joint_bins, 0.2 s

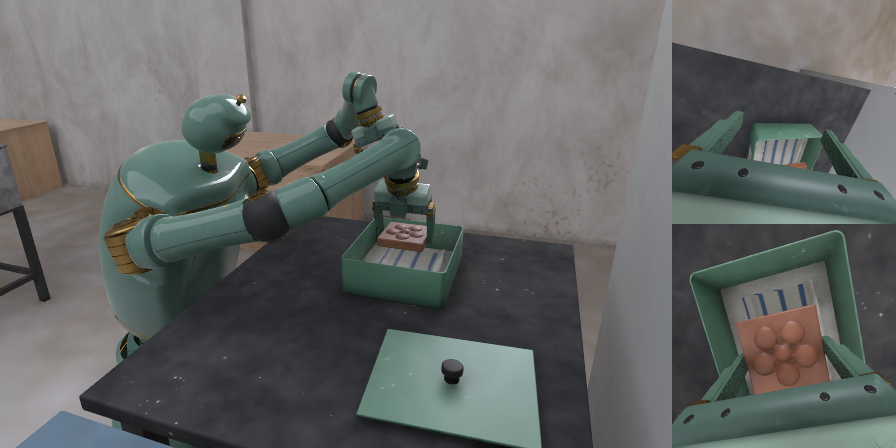R joints 130 4 -82 52 -112 116 -73, 670 8 110, 2 26 -97, 100 -7 0, 100. L joints 135 49 -69 104 149 -139 16, 578 248 191, 37 -2 -93, 93 -6 37, 109. Torso joints 83. Base. Camera 856 -975 546, -31 87 -38, 95 32 -3

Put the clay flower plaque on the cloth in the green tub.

123 125 127 126 128 124 128 217 128 128 128 128 128 128 128 252 128 128 128 128
